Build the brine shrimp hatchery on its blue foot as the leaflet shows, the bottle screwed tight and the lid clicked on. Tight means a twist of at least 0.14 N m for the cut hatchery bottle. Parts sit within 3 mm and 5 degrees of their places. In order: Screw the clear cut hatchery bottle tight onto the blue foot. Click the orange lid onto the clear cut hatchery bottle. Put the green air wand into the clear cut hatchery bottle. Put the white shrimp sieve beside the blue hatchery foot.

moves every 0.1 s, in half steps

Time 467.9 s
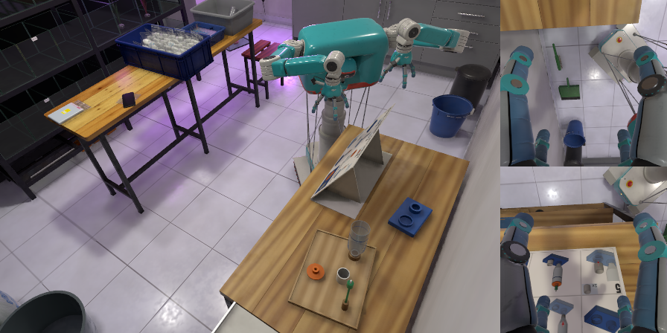C544 R563711543500600500600500510126t500427623i572500623m500572623r428500623e505677580 L642701576500600500401500489126t500573623i573500623m500427623r427500623e704675599

R500496502 L500498502
R500492502 L500492502
R500482502e500484502 L500482502e500488500
R500466504e500468504 L500466504e498474502
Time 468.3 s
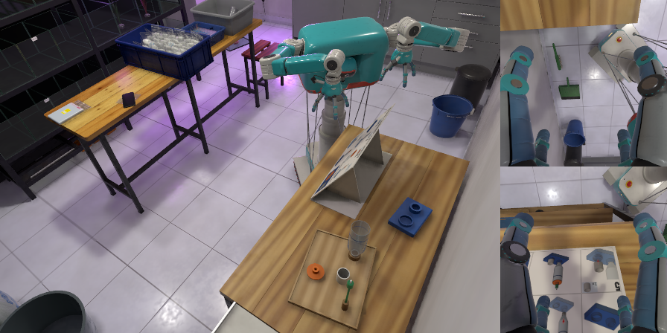C544 R563709543500600500600500510126t500427623i572500623m500572623r428500623e505675580 L642698576500600500401500489126t500573623i573500623m500427623r427500623e704674599

R500454504e502460504 L500454504e498464502
R500446502e504456504 L500446504e496458502
R500450500e502456504 L498450502e498458502
R500456502e500458504 L500456502e498458502
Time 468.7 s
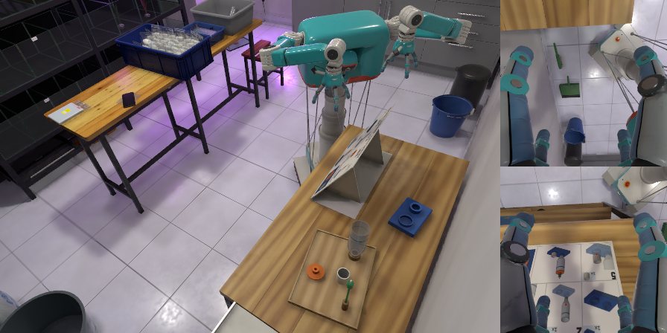C544 R563698543500600500600500510126t500427623i572500623m500572623r428500623e506666581 L642688576500600500401500489126t500573623i573500623m500427623r427500623e703665600

R500458502e500458504 L500458502e500460502
R500458502e500458502 L500458502e500460502
R500456502e500458502 L500456502e500458502
R500454502e500456502 L500454502e500458502
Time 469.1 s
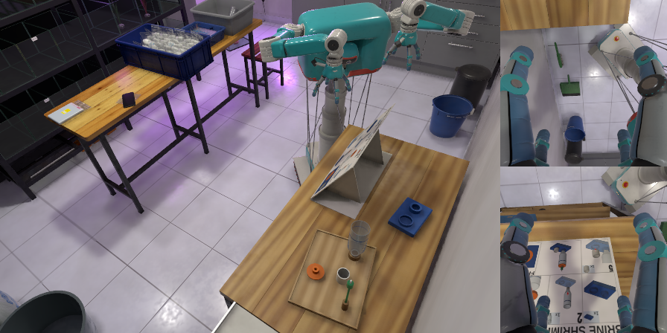C544 R563689543500600500600500510126t500427623i572500623m500572623r428500623e506656581 L642678576500600500401500489126t500573623i573500623m500427623r427500623e703656600

R500452502e500454502 L500454502e500458502
R500452502e500454502 L500452502e500456502
R500456502e500456502 L500456502e500458502
R500468502e498464502 L500468502e502466500
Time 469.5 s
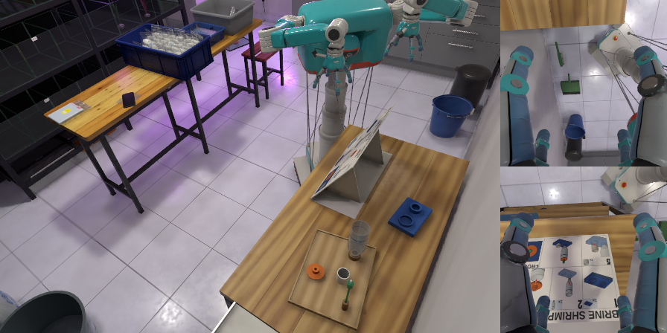C544 R563680543500600500600500510126t500427623i572500623m500572623r428500623e506646582 L642669576500600500401500489126t500573623i573500623m500427623r427500623e703647601

R500482502e498478500 L500482502
R500492502
hold
hold
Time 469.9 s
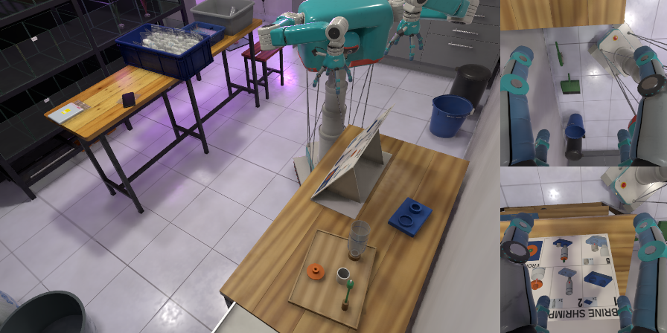C544 R563679543500600500600500510126t500427623i572500623m500572623r428500623e506644581 L642669576500600500401500489126t500573623i573500623m500427623r427500623e703644601

hold
L500494502
B500500498
B499500491
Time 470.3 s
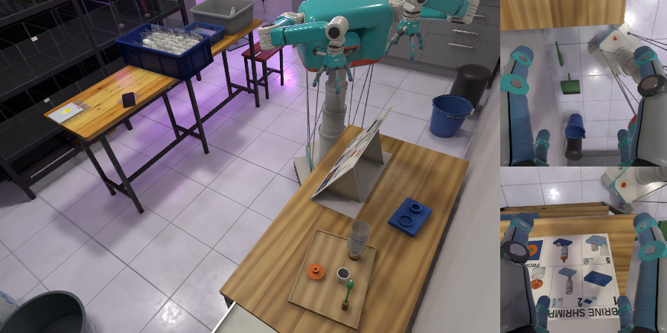C544 R563679543500600500600500510126t500427623i572500623m500572623r428500623e506643582 L642668576500600500401500489126t500573623i573500623m500427623r427500623e703644601

B498500481
B496500470
L496496504 B495499461
R498496504 B494497453
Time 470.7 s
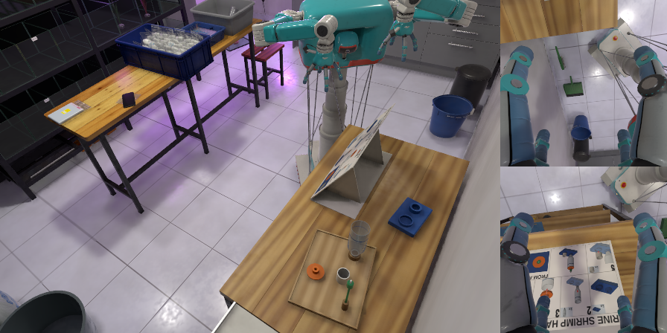C544 R553679549500600500600500501126t500427623i572500623m500572623r428500623e500643591 L634668574500600499400500498126t500573623i573500623m500427623r427500623e698644594

B493496445
R498498500 B493495436
L498496502 B492493428
B491491423
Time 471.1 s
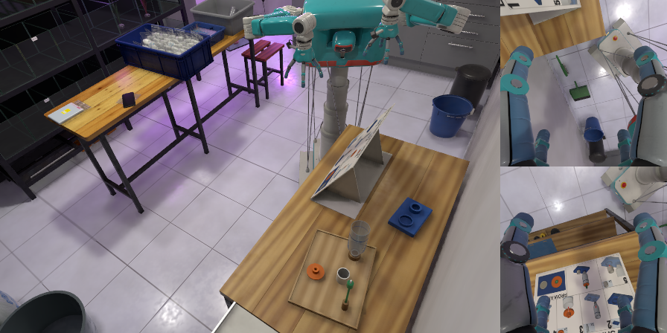C544 R534679561500600500599500483126t500427623i572500623m500572623r428500623e490643611 L619668572500600500401500515126t500573623i573500623m500427623r427500623e686644582

R500496502 B490488416
B489486412
R499496503 B488483409
L498496501 B488481407
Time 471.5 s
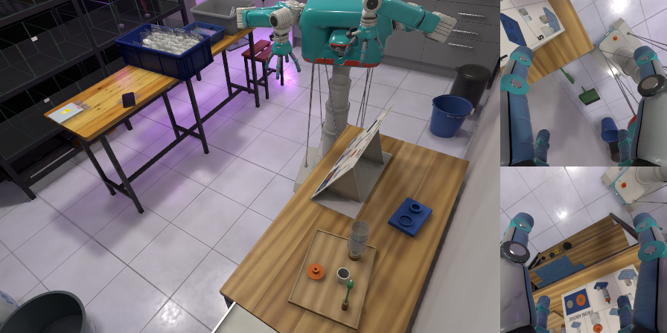C544 R513679582500600500592500462126t500427623i572500623m500572623r428500623e481643639 L599668573500600500407500537126t500573623i573500623m500427623r427500623e667644568

B488478407
B488476409
B488473414
B488470419
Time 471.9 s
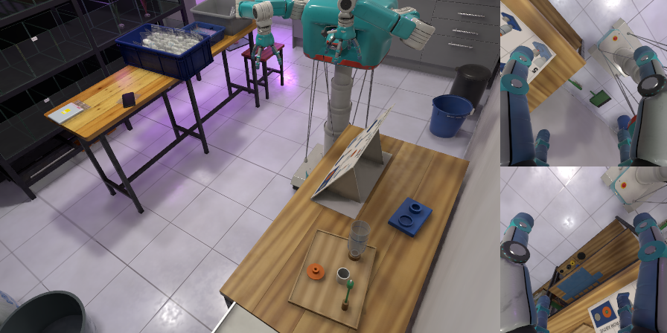C544 R497679605500600500582500442126t500427623i572500623m500572623r428500623e479643669 L578668578500600500418500557126t500573623i573500623m500427623r427500623e643644557

B489467425
B490465429
B491462437
B492460445
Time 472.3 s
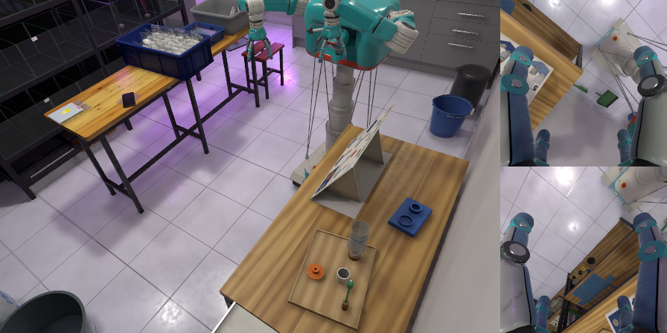C544 R491679622500600500573500431126t500427623i572500623m500572623r428500623e482643689 L567668583500600500426500568126t500573623i573500623m500427623r427500623e627644554

L504496501 B495459449
R503496503 L504496504 B498458455
B500456473
B505455487
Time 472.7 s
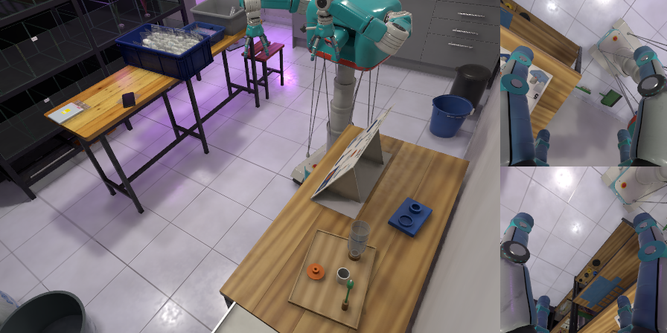C544 R488679631500600500567500426126t500427623i572500623m500572623r428500623e485644700 L561668587500600499432500573126t500573623i573500623m500427623r427500623e619644553

R507494498 B512455489
R496496502 B520454510
R495502494 L496500495 B527454522
B533455522
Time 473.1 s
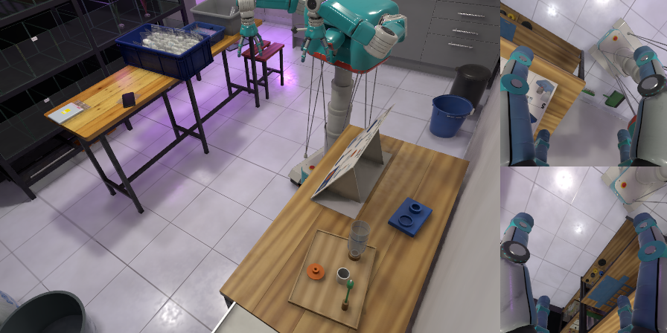C544 R480679632500600500563500423126t500427623i572500623m500572623r428500623e482644702 L551668584500600500436500577126t500573623i573500623m500427623r427500623e607644548

B539455522
B546456522
B552457522
B558458522
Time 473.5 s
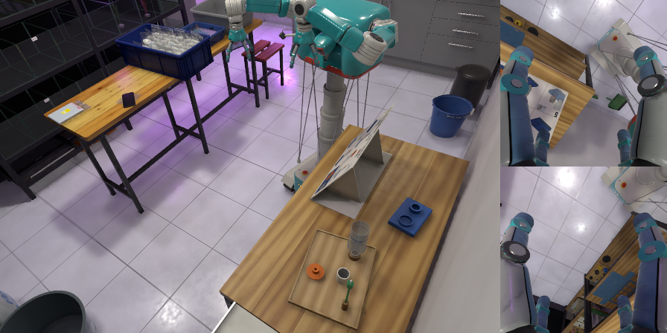C544 R466679620500600500563500423126t500427623i572500623m500572623r428500623e468643691 L537668572500600499436500577126t500573623i573500623m500427623r427500623e594644537

B562459522
R502496501 B566460522
B570461522
B574462522
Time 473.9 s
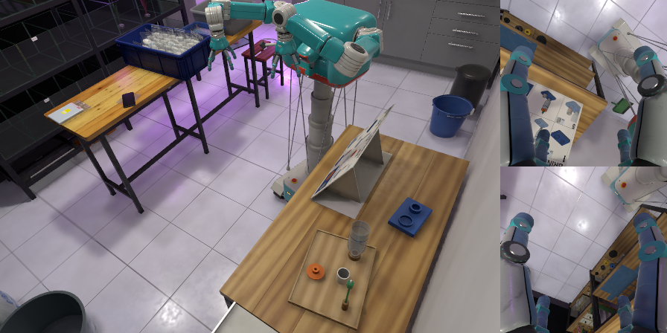C544 R445679603500600500563500422126t500427623i572500623m500572623r428500623e448643674 L516668555500600499436500577126t500573623i573500623m500427623r427500623e573644520

B576464522
B577465522
B578466522
B578467522
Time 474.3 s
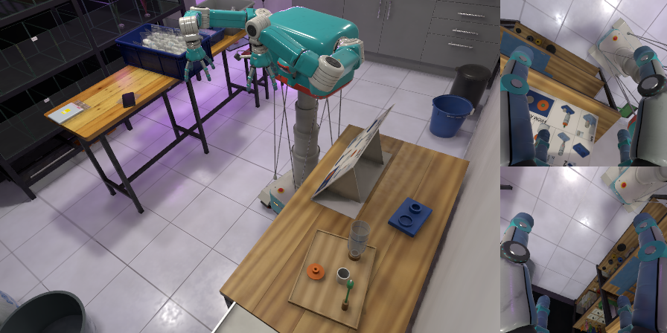C544 R421679583500600500563500422126t500427623i572500623m500572623r428500623e425643655 L492668535500600500436500577126t500573623i573500623m500427623r427500623e549644500

B577468522
B576470522
B574471522
L503496502 B571472523
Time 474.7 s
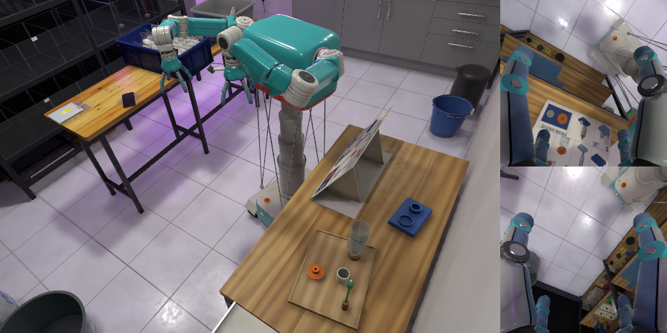C544 R397679564500600500563500422126t500427623i572500623m500572623r428500623e401643636 L468668516500600500436500577126t500573623i573500623m500427623r427500623e526644481

B568473523
B564474523
B559475523
B553475523
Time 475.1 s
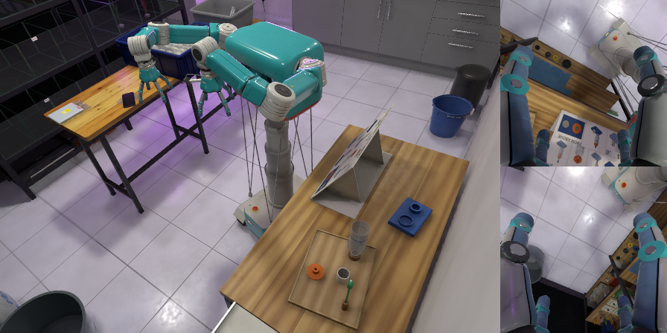C544 R379679549500600500563500422126t500427623i572500623m500572623r428500623e382643620 L450668501500600500436500577126t500573623i573500623m500427623r427500623e506644465

B547476523
B541477523
B535477523
B527477523
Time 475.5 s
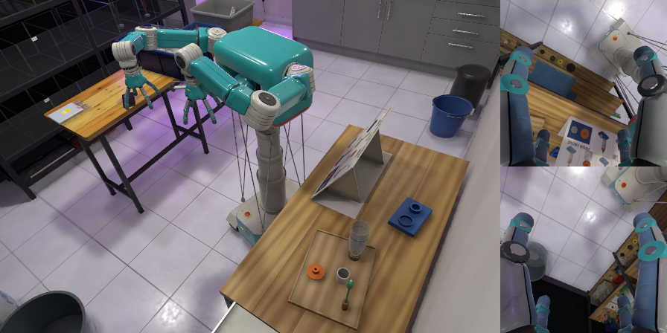C544 R368679540500600500563500422126t500427623i572500623m500572623r428500623e370643610 L438668492500600500436500577126t500573623i573500623m500427623r427500623e494644455

B520477523
B513477524
B514478529
R506496499 B525479529
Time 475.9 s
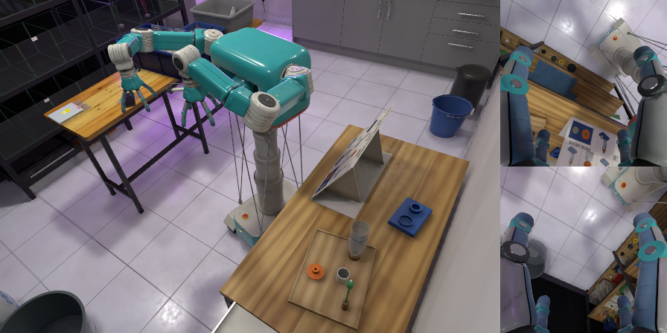C544 R366678535499600500564501423126t500427623i572500623m500572623r428500623e365643605 L438668488499600499435500576126t500573623i573500623m500427623r427500623e492644452

R497500498 B539480545
L491502491 B548482562
B550483569
R506494499 B544485565
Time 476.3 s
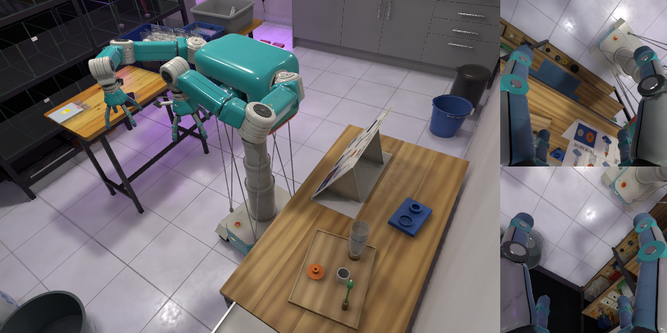C544 R355679510500600501572500430126t500427623i572500623m500572623r428500623e350644583 L432669470500600500428500569126t500573623i573500623m500427623r427500623e490644442

B532486551
B517487536
R504494507
L507496504
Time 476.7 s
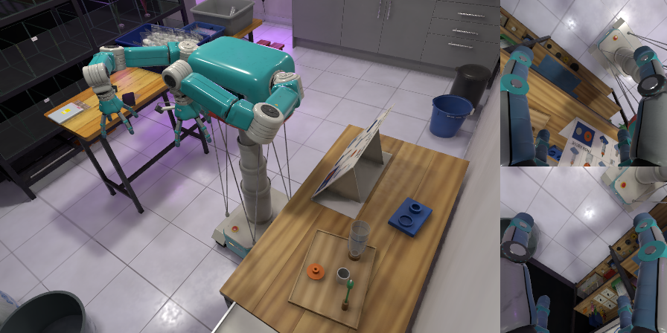C544 R356678499500600500576501435126t500427623i572500623m500572623r428500623e344643568 L435668465500600500423500564126t500573623i573500623m500427623r427500623e495644439

R499498504
hold
hold
hold
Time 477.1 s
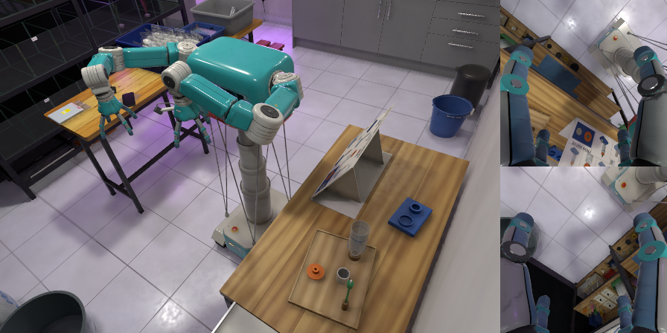C544 R356679498500600500577500436126t500427623i572500623m500572623r428500623e343643567 L435668465500600500423500563126t500573623i573500623m500427623r427500623e495644439

hold
hold
R500498500
B500500500 E503500
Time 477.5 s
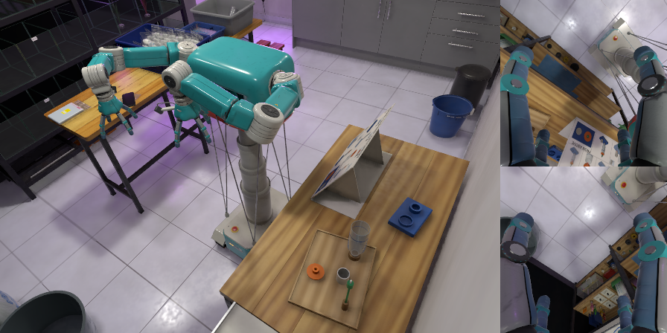C544 R356679498500600500577500436126t500427623i572500623m500572623r428500623e343643567 L435668465500600500423500563126t500573623i573500623m500427623r427500623e495644439

E519497
E547493
E581488
E611484
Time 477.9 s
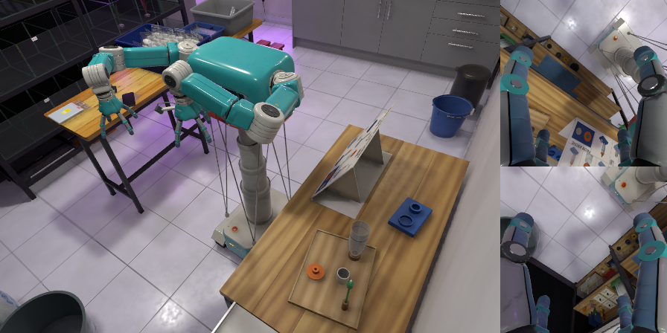C544 R356679498500600500577500436126t500427623i572500623m500572623r428500623e343643567 L435668465500600500423500563126t500573623i573500623m500427623r427500623e495644439

E632480
E641479
E637480
E620482
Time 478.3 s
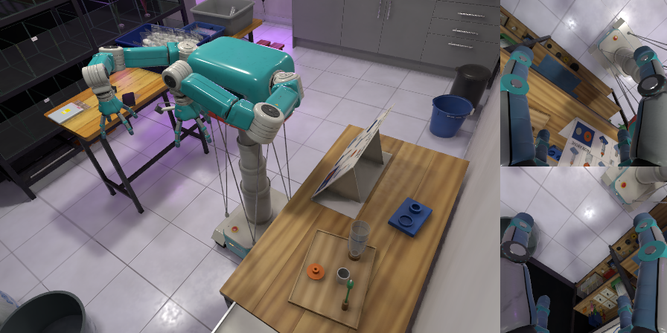C544 R356679498500600500577500436126t500427623i572500623m500572623r428500623e343643567 L435668465500600500423500563126t500573623i573500623m500427623r427500623e495644439

E591487
E554492
hold
hold
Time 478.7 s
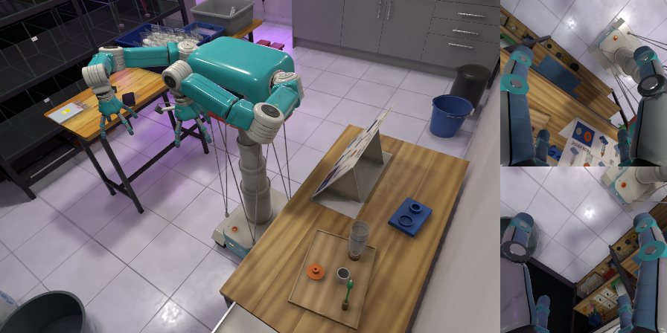C544 R356679498500600500577500436126t500427623i572500623m500572623r428500623e343643567 L435668465500600500423500563126t500573623i573500623m500427623r427500623e495644439

hold
hold
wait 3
B507500505
B518500515
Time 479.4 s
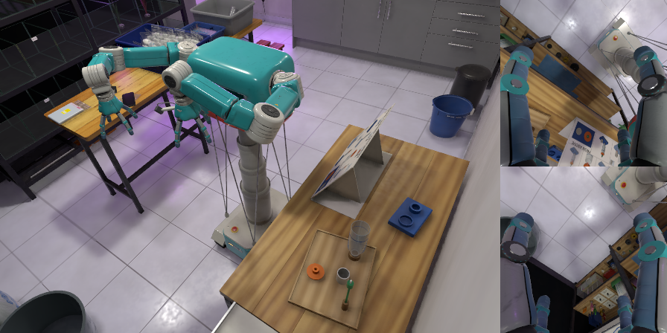C544 R356678498499600500577500436126t500427623i572500623m500572623r428500623e342643566 L435668465500600499423500563126t500573623i573500623m500427623r427500623e494644438

B529501529
L498500493 B540502544
R500498494 B550503553
R501498496 B557505557
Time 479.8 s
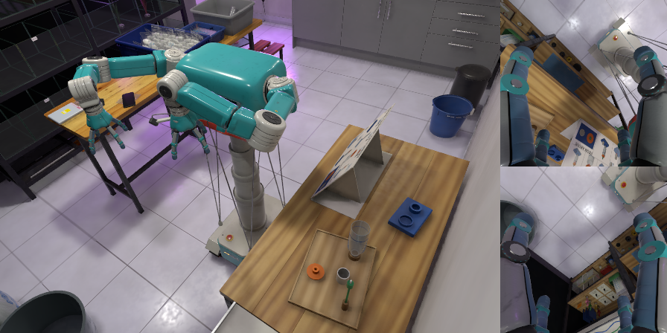C544 R352679473500600500583500444126t500427623i572500623m500572623r428500623e332643540 L434668448500600499417500555126t500573623i573500623m500427623r427500623e496644428

L499498497 B562507558
B565509554
B564510546
R502496501 B561511535
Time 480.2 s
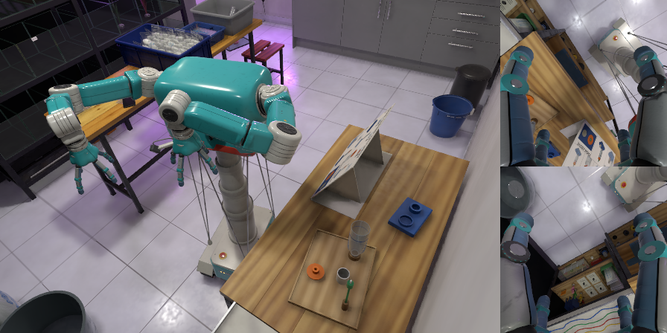C544 R355679428500600500593500462126t500427623i572500623m500572623r428500623e322644489 L441668421500600500407500536126t500573623i573500623m500427623r427500623e506644415

B555511524
B547512516
R499494507 L501496506 B536513507
B525514497
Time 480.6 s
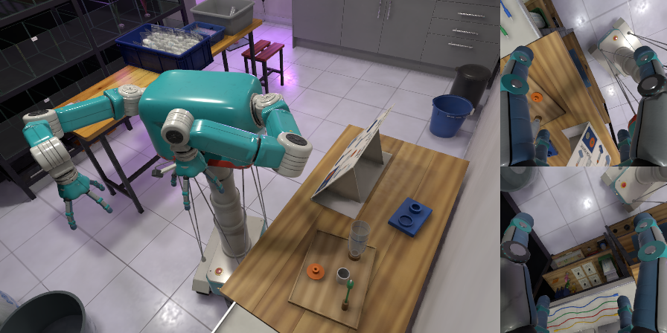C544 R360679398500600501597500474126t500427623i572500623m500572623r428500623e320643456 L445668402500600500403500525126t500573623i573500623m500427623r427500623e511644404

R502494510 B514515486
hold
hold
hold
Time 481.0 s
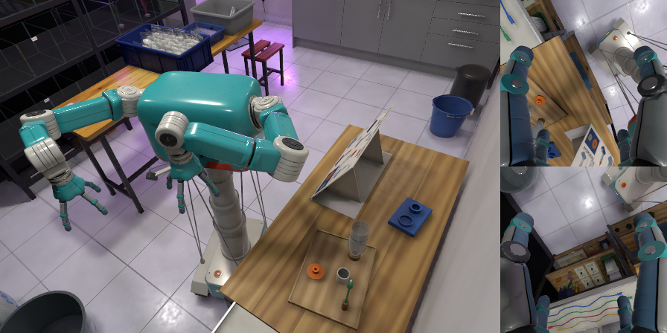C544 R356679399500600500596500471126t500427623i572500623m500572623r428500623e318643457 L442668400500600499404500527126t500573623i573500623m500427623r427500623e508644400

hold
hold
hold
hold
